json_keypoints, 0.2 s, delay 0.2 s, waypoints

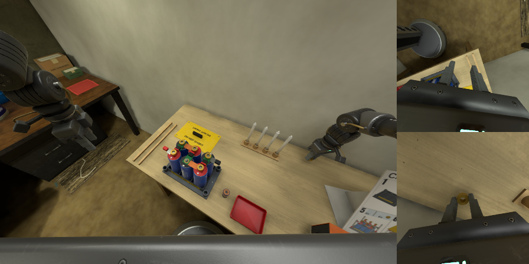R 479 -612 41, 0 0 -100, -14 99 0, 27. L 405 370 298, 0 1 -100, 92 38 0, 37. Base. Camera 128 -2 673, 65 -1 -76, -1 -100 0
{"right": {"points": [478.8, -611.4, 160.7, 482.4, -634.8, 40.7, 475.7, -588.3, 40.6]}, "left": {"points": [405.1, 369.0, 418.1, 431.2, 380.6, 298.0, 378.1, 358.7, 298.1]}, "base": [0.0, 0.0, 0.000]}

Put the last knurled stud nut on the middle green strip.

{"right": {"points": [454.8, -520.2, 224.3, 462.4, -525.7, 104.2, 445.8, -513.9, 104.4]}, "left": {"points": [404.5, 370.3, 417.7, 430.4, 381.4, 297.6, 377.4, 359.3, 297.8]}, "base": [-0.2, 0.0, 0.000]}
